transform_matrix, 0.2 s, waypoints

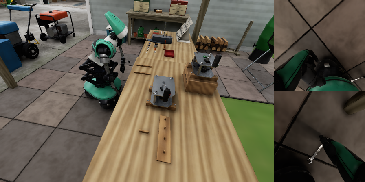R 267 -219 77, -71 4 -70, 69 -17 -71, 28, tips 55 104 74, 26 140 101, 4 153 102, -17 145 97, -40 123 85. L 179 375 271, 0 -88 -47, 0 -47 88, 21, tips 17 -22 107, 17 -72 108, 6 -44 74, -10 -40 66, -22 -39 59. Base. Camera 706 -1510 1447, -11 78 -62, 98 18 5
right matrix: 0.142 0.689 -0.710 0.267 0.985 -0.167 0.036 -0.219 -0.094 -0.705 -0.703 0.077; gripper: 0.028; thumb: 0.055 0.104 0.074; index: 0.026 0.140 0.101; middle: 0.004 0.153 0.102; ring: -0.017 0.145 0.097; little: -0.040 0.123 0.085
left matrix: 1.000 0.000 0.003 0.179 0.002 -0.471 -0.882 0.375 0.001 0.882 -0.471 0.271; gripper: 0.021; thumb: 0.017 -0.022 0.107; index: 0.017 -0.072 0.108; middle: 0.006 -0.044 0.074; ring: -0.010 -0.040 0.066; little: -0.022 -0.039 0.059
base: 0.000 0.000 0.000

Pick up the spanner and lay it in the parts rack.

right matrix: 0.141 0.685 -0.714 0.264 0.986 -0.165 0.037 -0.218 -0.092 -0.709 -0.699 0.080; gripper: 0.027; index: 0.027 0.143 0.097; middle: 0.005 0.153 0.101
left matrix: 1.000 0.002 0.000 0.179 0.001 -0.480 -0.877 0.375 -0.002 0.877 -0.480 0.271; thumb: 0.017 -0.023 0.107; index: 0.016 -0.072 0.108; little: -0.021 -0.039 0.059
